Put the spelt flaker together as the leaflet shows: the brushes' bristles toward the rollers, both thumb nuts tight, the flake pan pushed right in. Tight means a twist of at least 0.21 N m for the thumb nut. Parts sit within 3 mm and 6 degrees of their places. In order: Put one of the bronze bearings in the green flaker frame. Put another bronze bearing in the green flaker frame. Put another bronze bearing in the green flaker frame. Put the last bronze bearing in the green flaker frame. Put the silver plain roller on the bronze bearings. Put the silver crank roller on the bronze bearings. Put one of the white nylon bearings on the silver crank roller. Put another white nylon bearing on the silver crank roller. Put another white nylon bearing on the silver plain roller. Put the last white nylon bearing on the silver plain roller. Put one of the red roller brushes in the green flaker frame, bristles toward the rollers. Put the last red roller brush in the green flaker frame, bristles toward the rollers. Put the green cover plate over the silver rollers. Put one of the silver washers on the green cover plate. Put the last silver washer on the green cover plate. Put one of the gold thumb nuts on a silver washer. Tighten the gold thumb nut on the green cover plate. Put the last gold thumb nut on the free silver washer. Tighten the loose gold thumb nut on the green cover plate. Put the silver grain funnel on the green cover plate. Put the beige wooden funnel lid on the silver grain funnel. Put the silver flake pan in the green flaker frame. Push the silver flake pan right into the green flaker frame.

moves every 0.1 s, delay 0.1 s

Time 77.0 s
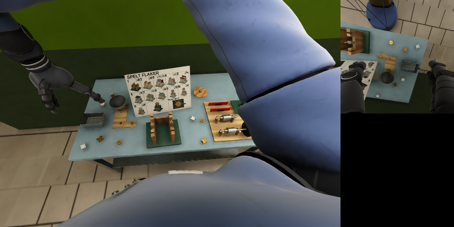C557 R402601333500600500402500481152t500408677i515590678m485590678e502499371

R500499499
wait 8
R500500498t500501500i500499500m500499500
R498504498500502500500t500503501i500498501m500498501e499500499
R497510498500504500500t500511504i500492503m500492503e497497498
R496517498500507500500t500504500i500496500m500496500e494496496
R494523498500509500500t500506499i500493499m500493499e492494494
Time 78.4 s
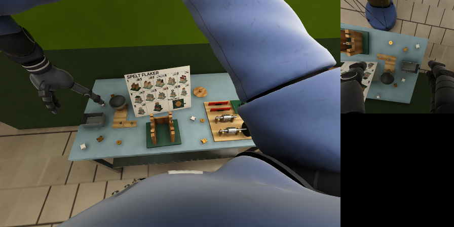C557 R402604333500600500401500484152t500412678i515588679m485588679e501499370

R493530497500511500500t500506497i500493498m500493498e489494492
R491534497501513501500t500508499i500491499m500491499e487504495
R491536497500514501500t500508499i500490499m500490499e488520502
R493536497500514501500t500507500i500489500m500489500e489529505
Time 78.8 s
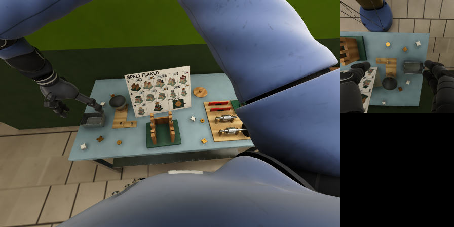C557 R399617333500600500400500500134t500421677i515577678m485577678e496497367

R494532499500513501500t500506500i500489500m500489500e490528505
R495527498500511501500t500506500i500493500m500493500
R496519497500508500500t500507500i500496500m500496500
R497513497501505500500t500507500i500496500m500496500
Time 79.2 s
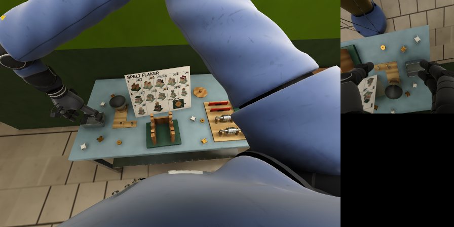C557 R396631332500600499402500519113t500429677i515565678m485565678e491508368

R498506498t500500501
Rt500510501i500487500m500487500
Rt500502500i500498500m500498500
Rt500503499
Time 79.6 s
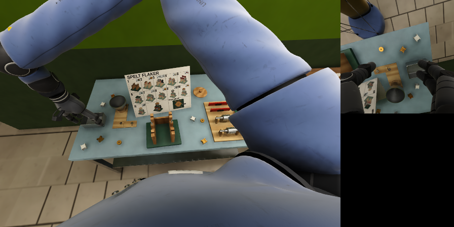C557 R395635332500600500403500524103t500434678i515560678m485560678e489512368

Rt500499499
hold
hold
R500498498i500501500m500501500
hold
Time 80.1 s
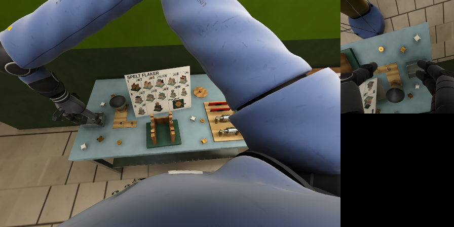C557 R395635332500600500403500524099t500438677i515560678m485560678e489512368

hold
hold
R500503499500502500500t500501500
R499508499500504500500t500506500i500496500m500496500
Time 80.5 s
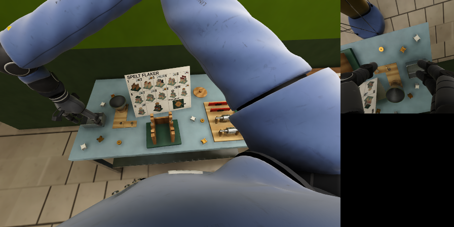C557 R395635332500600500403500524100t500438677i515560678m485560678e489511368

R498515499500506500500t500503500i500497500m500497500
R497520499500508500500t500507500i500495500m500495500
R496525498500511500500t500517499i500487500m500487500e494521502
R495528497500513501500t500504500i500495500m500495500e493524501
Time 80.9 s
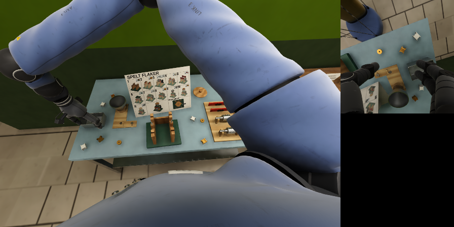C557 R394643332501600500406501534090t500444677i515556678m485556678e488517369

R495532497500513501500i500495500m500495500e493528501
R496534498500514500500t500503500i500497500m500497500
R495532498500514500500t500517498i500488499m500488499
R495530497501513501500t500505500i500495500m500495500
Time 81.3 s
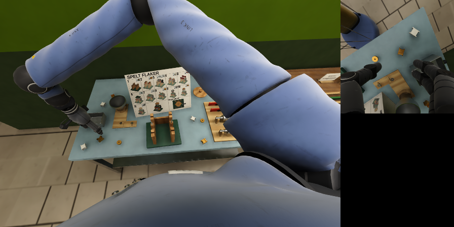C557 R391657331500600499415501553075t500451677i515549678m485549678e484528369

R496526498501511501500t500502500i500495500m500495500
R497521498500509501500t500502500i500497500m500497500
R497516499500507500500t500501500i500497500m500497500e497513499
R498511499501505500500i500498500m500498500
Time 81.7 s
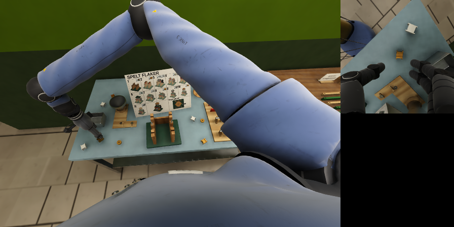C557 R390668331500600499425500566060t500459676i515542678m485542678e482539369

hold
R500500499500501501500
hold
hold
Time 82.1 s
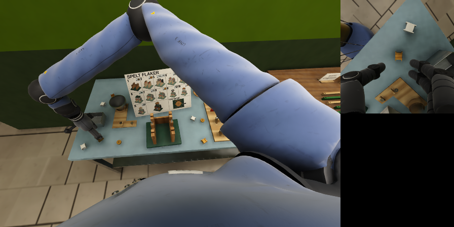C557 R389669331500600500427500568060t500458676i515540678m485540678e481540368

hold
hold
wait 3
R499503498500499500500t500502500i500498500m500498500
R497509497t500505499i500496499m500496499
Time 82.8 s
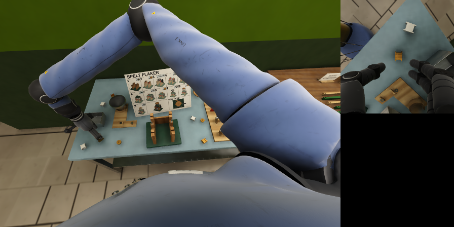C557 R389669331499600500427500568060t500458676i515540678m485540678e481540369

R494515496500498499500t500503500i500497500m500497500
R493519496501497499500t500503500i500497500m500497500
R494521495t500513498i500490499m500490499e494524496
R497521496t500502500i500499500m500499500e501532499
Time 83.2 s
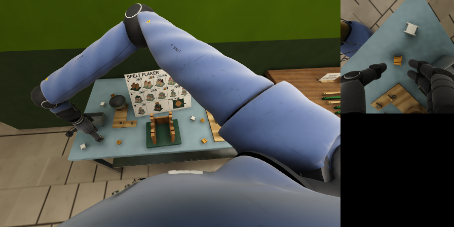C557 R387677329501600500425501566052t500462676i515537678m485537678e478545366

R500517498500499500500t500513497i500489498m500489498e502527500
R501511500t500496502i500501501m500501501e501512499
R501508498
Rt500493502
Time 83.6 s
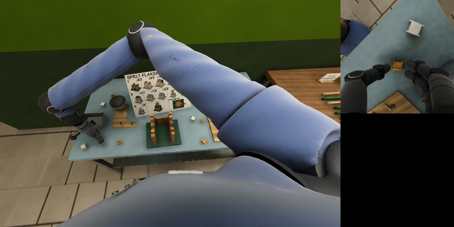C557 R386685329501600500424501565038t500470676i515530677m485530677e477556365

hold
hold
R501499500
R501500500
R500501499
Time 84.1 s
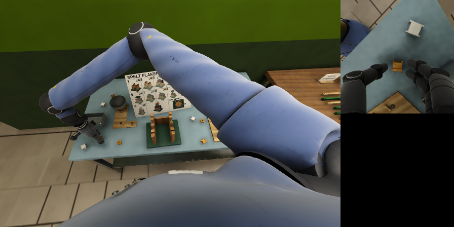C557 R386686329501600500424501565046t500465677i515533678m485533678e477556366

R500501499
hold
R501501500
hold
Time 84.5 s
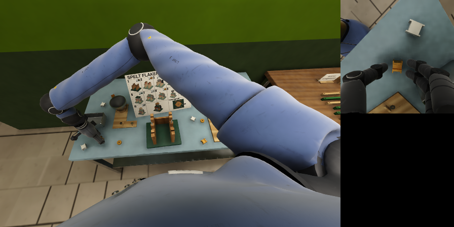C557 R386686329501600500424501565046t500465677i515533678m485533678e477557365

R500501499
R500501499500501501500
R500501499
R500501500
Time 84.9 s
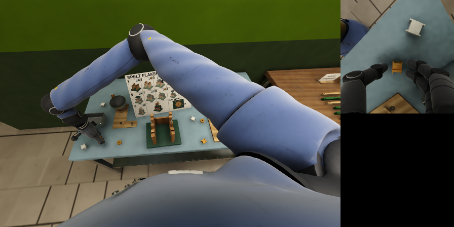C557 R386687329500600500424500565046t500465677i515533678m485533678e477558366

R500501499
R501501499
R501501500
R501501500
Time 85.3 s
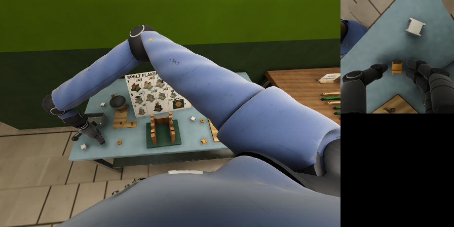C557 R386688329500600500425500566046t500465677i515533678m485533678e478559366

R501499499
Ri500501500m500501500
R500499500
hold
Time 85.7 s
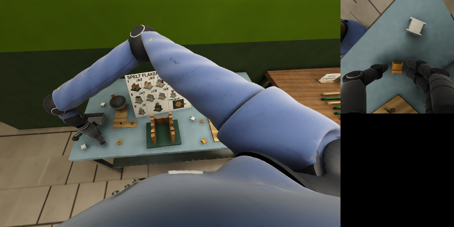C557 R386689329500600500425500566046t500465677i515533678m485533678e478559366

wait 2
Rt500501500i500499500m500499500
Rt500505500i500495500m500495500
hold
R500498499t500505500i500495500m500495500
Rt500505500i500495500m500495500
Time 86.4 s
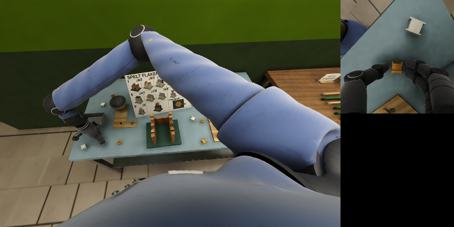C557 R386689329500600500425500566039t500468677i515530678m485530678e478559366

Rt500505500i500495500m500495500
Rt500505500i500495500m500495500
Rt500505500i500495500m500495500
Rt500505500i500495500m500495500
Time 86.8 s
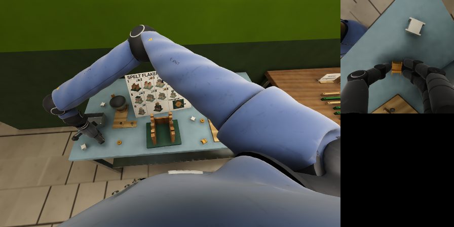C557 R386688329500600500425500566028t500474677i515525678m485524678e478559366

Rt500505500i500495500m500495500
Rt500501500i500499500m500499500
R501496499t500507497i500495498m500496498
R501490499t500512495i500491497m500492497
R500482499t500515494i500489496m500489496
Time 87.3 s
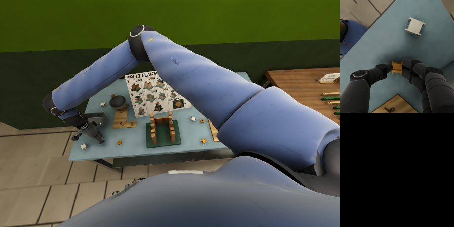C557 R386688329500600500425500566022t500477677i515522678m485521678e478558366

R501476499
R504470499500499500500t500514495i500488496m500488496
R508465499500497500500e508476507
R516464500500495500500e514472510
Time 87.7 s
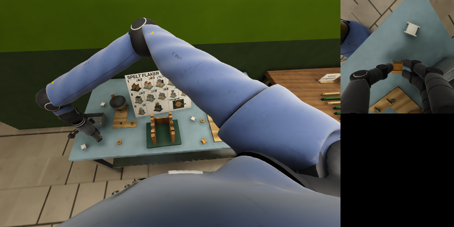C557 R386678329500600500424500565020t500478676i515521678m485521678e480553367

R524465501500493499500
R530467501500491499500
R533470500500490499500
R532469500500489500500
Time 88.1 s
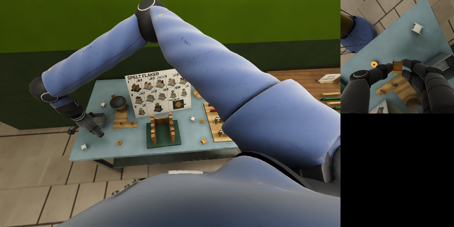C557 R396665330500600501418499557020t500478676i515521678m485521678e488542372

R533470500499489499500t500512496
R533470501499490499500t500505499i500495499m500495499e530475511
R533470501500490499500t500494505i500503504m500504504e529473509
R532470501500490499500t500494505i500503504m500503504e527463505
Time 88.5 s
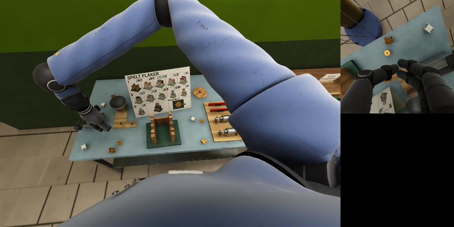C557 R410651330499600500410499544000t500493671i515509674m485509674e500531377

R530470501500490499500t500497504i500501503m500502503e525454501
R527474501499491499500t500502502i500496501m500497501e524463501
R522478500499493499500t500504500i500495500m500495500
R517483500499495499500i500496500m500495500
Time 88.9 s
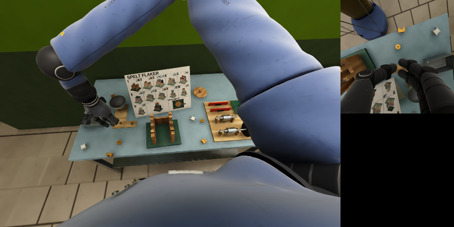C557 R423639331499600501405499530000t500489677i515511678m485512678e511514379

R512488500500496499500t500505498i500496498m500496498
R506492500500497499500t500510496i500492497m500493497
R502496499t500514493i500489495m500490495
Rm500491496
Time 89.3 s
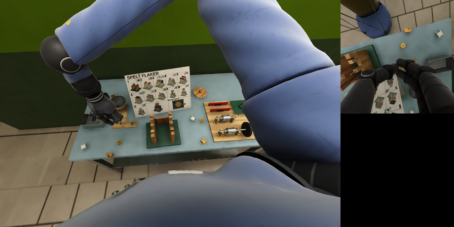C557 R428634331499600500403499524000t500493676i515506677m485507677e517510379

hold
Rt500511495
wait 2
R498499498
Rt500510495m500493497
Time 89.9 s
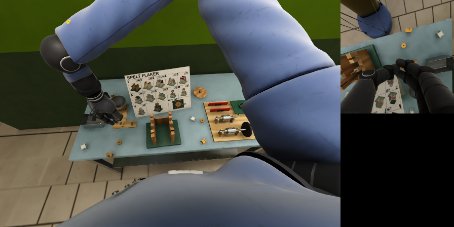C557 R429634331500600500403500524000t500495675i515505677m485506677e517509379

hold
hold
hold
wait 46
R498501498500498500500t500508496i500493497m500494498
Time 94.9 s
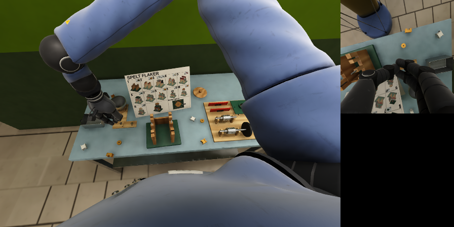C557 R428634331500600500403500524000t500495675i515505677m485506677e516509379

R497503496500495500500i500494497m500495498
R496504495500493500500t500504498i500497498m500497499
R495505494500491500500t500497500i500502500m500502500
R494507492500488500500t500490501i500508501m500507501
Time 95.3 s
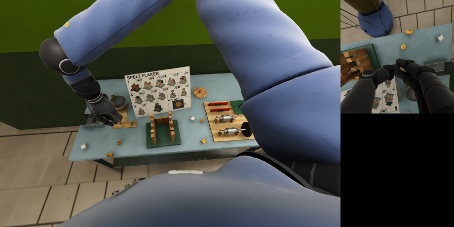C557 R427635330500600500401500516000t500495675i515506677m485506677e515510379

R494509490500485500500t500493501i500506501m500506501e489502496
R493510490500484500500t500491501i500508501m500508501
R492510490500483500500t500495501
R492510490500483500500t500494500i500506500m500506500
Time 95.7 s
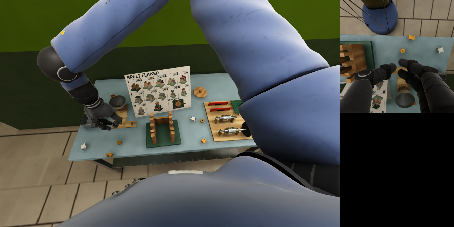C557 R425639326500600500400500493006t500485676i515513678m485513678e510510378

R493510491501483500500t500496500
R493510491501483500500t500496500i500504500m500504500
R492510490500483500500t500496500i500504500m500504500
R492510489500483500500i500504500m500504500e488503496
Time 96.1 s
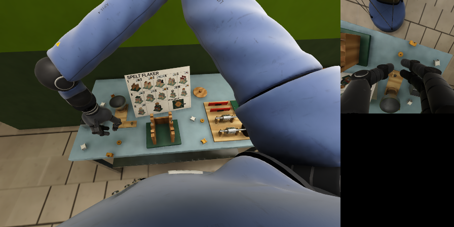C557 R422644323500600500405500468016t500480676i515518678m485518678e504512376

R493510489500482500500t500496500i500504500m500504500e488502495
R493510490500483500500i500503500m500503500e489503496
R493510490500483500500t500496500i500504500m500504500e489504496
R492510490500483501500e488504496
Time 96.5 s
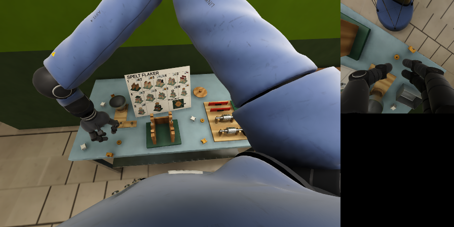C557 R419648319500600500417500444024t500476676i515523678m485523678e498513373

R492511490500483501500t500496500i500504500m500504500
R493511490500483500500
R494511490500483500500t500496500i500504500m500504500
R493509490500483500500
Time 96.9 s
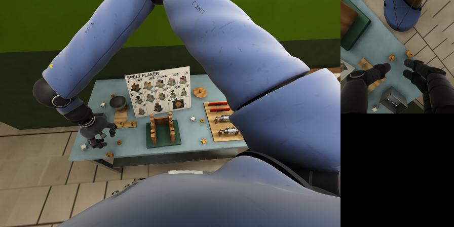C557 R416654315500600500434500425032t500472676i515527678m485527678e492516371

R493510490500483500500t500496500i500504500m500504500
R493511490500483500500
R493510490500483500500t500496500i500504500m500504500e487502493
R492510490500483501500e487501492
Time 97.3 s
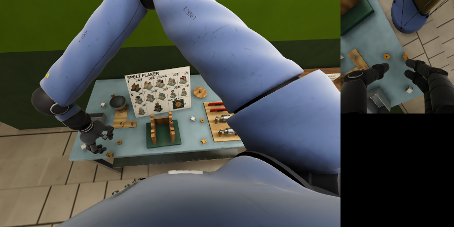C557 R413659311501600500456500410040t500468676i515530678m485530678e486518368

R493510490500483501500t500497500i500504500m500504500
R493510490500483500500t500498500
R494510491500484500500t500498500i500503500e492515498
R495515493500487500500t500498500e498531505
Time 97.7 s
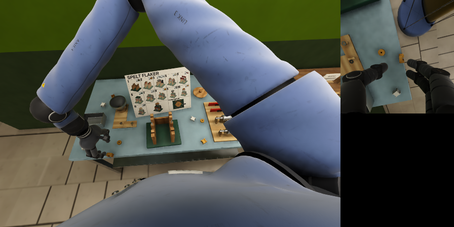C557 R409664307500600500480500402047t500465676i515534678m485534678e480518365

R497521494500491501500i500501500m500501500e501541508
R498524496501495501500e504545509
R499524498e505543508
R501520499e504532505
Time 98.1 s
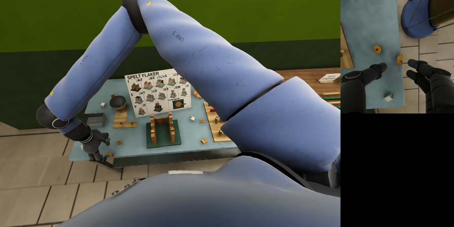C557 R408673306500600500492500400050t500463676i515536678m485535678e479533367

R501512499
R500507498500500500500
hold
hold
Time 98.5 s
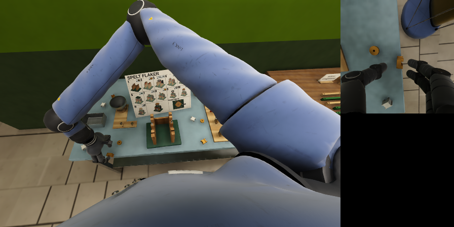C557 R408679305500600500492500400050t500463676i515536678m485535678e480543368

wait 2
R501499499
hold
R501499500
hold
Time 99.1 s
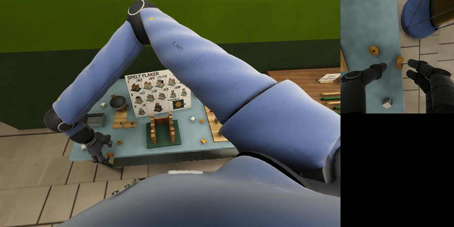C557 R408679305500600500492500400050t500463676i515536678m485535678e480543368

hold
hold
R501502499e503509503
R501507499e504519503
R501512499e507528504
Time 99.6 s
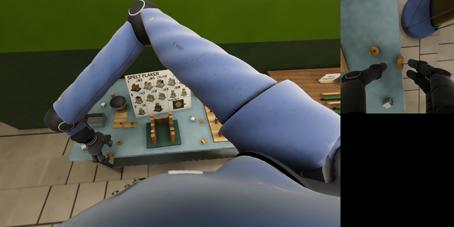C557 R408680306500600500492500400050t500463676i515536678m485535678e481545368

R501515499e505527502
R501512500
R501509499
hold
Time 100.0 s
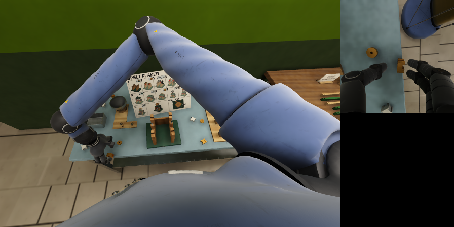C557 R408686306500600500492500400050t500463676i515536678m485535678e482554369

R500500499
hold
hold
hold
hold
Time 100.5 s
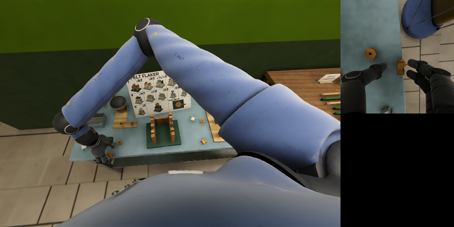C557 R409687306500600500492500400050t500463676i515536678m485535678e482555369

R501499500
R501499501500499500500
R500499502
R500499502
R500498501
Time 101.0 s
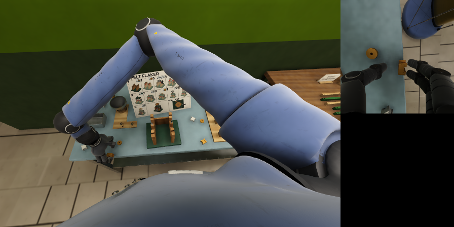C557 R409687307500600500493500400050t500463676i515536678m485535678e483555369

R500497501
R500497501
R501497501
R501497502
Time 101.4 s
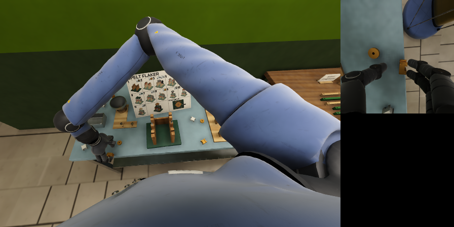C557 R409686308500600500493500400050t500463676i515536678m485536678e483554370

R500497502
R500497502
R500497502
R500497502
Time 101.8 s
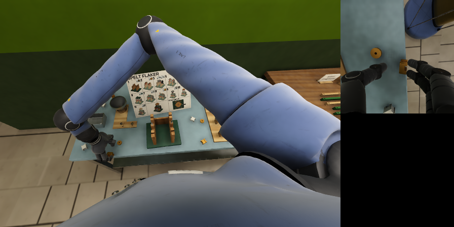C557 R409685309500600500493500400050t500463676i515536678m485536678e484553370

R501497502
hold
R500498501
R500498502
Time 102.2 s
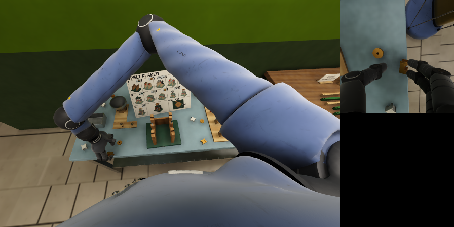C557 R409685310500600500493500400050t500463676i515536678m485536678e485553371

R501498502
R501498502
R500498502
R500498502
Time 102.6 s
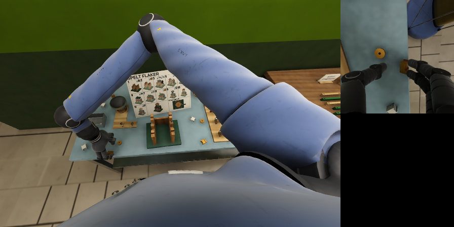C557 R409684311500600500493500400050t500463676i515536678m485536678e486552371

R500498502
R500498502
R500498502
R501498502
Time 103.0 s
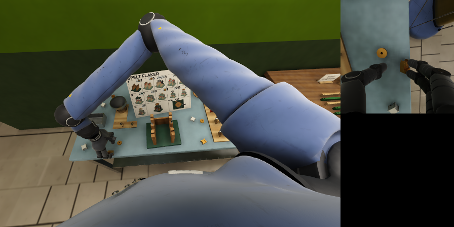C557 R409684312500600500493500400050t500463676i515536678m485536678e486552372

R501499502
R500499502
R500499501
hold
